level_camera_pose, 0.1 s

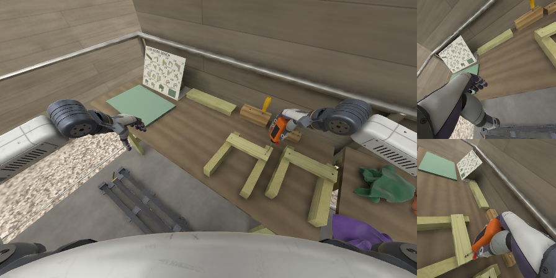R 282 425 374, -16 98 7, -24 -11 96, 39, tips 11 15 128, 20 70 129, 2 68 125, -10 42 58, -22 41 53. L -285 431 344, 0 100 0, -26 0 -97, 82, tips 15 2 124, 21 -95 126, 4 -96 125, -12 -96 122, -27 -92 108. Base. Head 0 52. Camera 685, 0 79 62, 100 0 0
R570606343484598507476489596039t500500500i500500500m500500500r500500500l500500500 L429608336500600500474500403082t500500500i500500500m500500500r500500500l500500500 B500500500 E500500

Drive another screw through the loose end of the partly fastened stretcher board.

R571607343484599507476490597023t500520499i500492499m501485494 Ll499496498 E499500
